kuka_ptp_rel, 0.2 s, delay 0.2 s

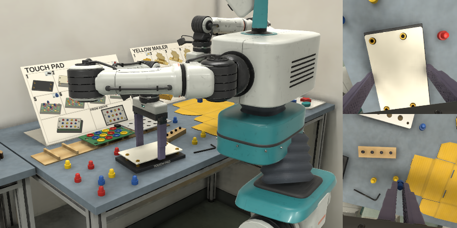R joints 102 41 -86 121 -76 95 -99, 358 -138 975, 0 0 -100, 0 -100 0, 12. L joints 89 45 -96 125 86 -85 -22, 350 153 856, 0 0 -100, 97 -23 0, 111. Torso joints 323. Base. Camera -446 1027 1354, 60 -74 -30, -78 -63 0

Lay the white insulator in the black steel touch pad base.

R: GRIP(0.2)
L: PTP_REL {A1 -0.37, A2 -0.22, A3 -0.22, A4 -0.26, A5 -0.47, A6 0.25, A7 0.01}
L: GRIP(104.6)
